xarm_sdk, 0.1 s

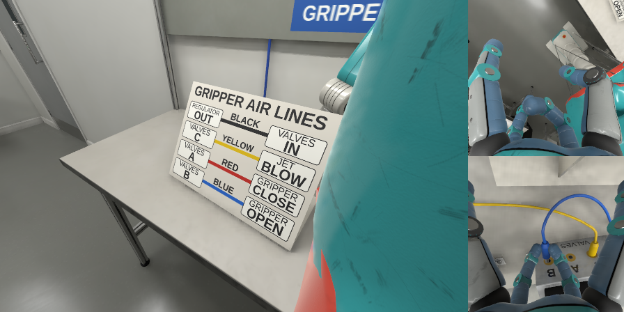R 177 -578 62, 12 -10 -99, 64 -75 15, 95, tips 0 -95 109, 95 0 109, 0 13 124, -17 0 127. L 415 47 604, 0 0 -100, 0 -100 0, 50, tips 0 32 123, 73 0 123, 0 -32 123, 17 0 79. Base. Head -57 35. Camera 123 -74 412, 44 -69 -58, -84 -54 0
right.set_servo_cartesian([176.8, -577.9, 62.0, 171.1, -1.6, 40.8])
right.set_gripper_position(639)
right.move_thumb(0.0, -94.7, 108.7)
right.move_index(95.0, 0.0, 109.1)
right.move_middle(0.0, 13.5, 123.7)
right.move_ring(-16.7, 0.0, 127.5)
left.set_servo_cartesian([415.0, 46.8, 604.1, -180.0, 0.1, -0.1])
left.set_gripper_position(336)
left.move_thumb(0.0, 31.6, 123.1)
left.move_index(72.8, 0.0, 123.1)
left.move_middle(0.0, -31.6, 123.3)
left.move_ring(17.1, 0.0, 79.4)
base.move(0.0, 0.0, 0.0)
head.move(-57.2, 35.4)

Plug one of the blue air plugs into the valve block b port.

right.set_servo_cartesian([178.3, -581.3, 60.7, 171.5, -2.1, 41.0])
right.set_gripper_position(617)
right.move_thumb(0.0, -95.5, 108.1)
right.move_index(95.0, 0.0, 109.7)
right.move_middle(0.0, 10.2, 122.4)
right.move_ring(-10.2, 0.0, 125.2)
left.set_servo_cartesian([415.1, 46.9, 604.1, -180.0, 0.1, -0.1])
left.set_gripper_position(333)
left.move_thumb(0.0, 31.8, 123.0)
left.move_middle(0.0, -31.3, 123.3)
left.move_ring(17.0, 0.0, 79.4)
base.move(-0.2, 0.0, 0.0)
